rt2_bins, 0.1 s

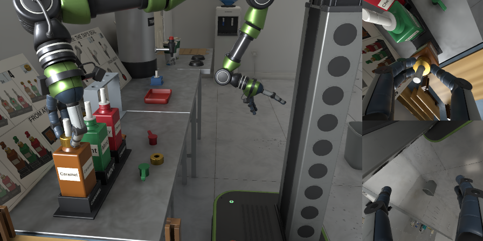R 17 -205 734, -65 -15 -75, 69 -52 -50, 126, tips 0 -75 146, 12 74 147, -12 74 147. L 526 557 953, 13 -12 -99, -75 64 -17, 26, tips 0 22 144, 12 -21 146, -12 -21 146. Base. Camera 239 1055 1217, 12 -91 -41, -99 -12 -2

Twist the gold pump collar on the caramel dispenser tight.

0 128 128 128 128 128 128 0 128 128 128 128 128 128 128 128 128 128 128 128 128 128 108 232 128 128 128 128 128 128 128 128 128 128 128 128
